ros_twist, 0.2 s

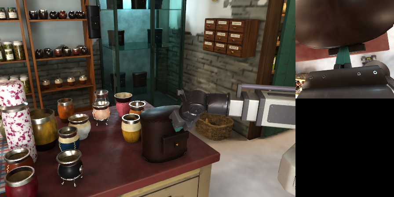R 530 224 177, 61 -16 -78, -26 -97 0, 0. Base. Camera -53 896 616, 70 -62 -34, -66 -75 0

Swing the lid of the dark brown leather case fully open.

twist: {linear: {x: 0.008, y: 0.001, z: 0.068}, angular: {x: -0.15, y: -0.54, z: 0.00}}
gripper: {position: 0.000}
cmd_vel: {linear: {x: 0.000, y: 0.000}, angular: {z: 0.00}}
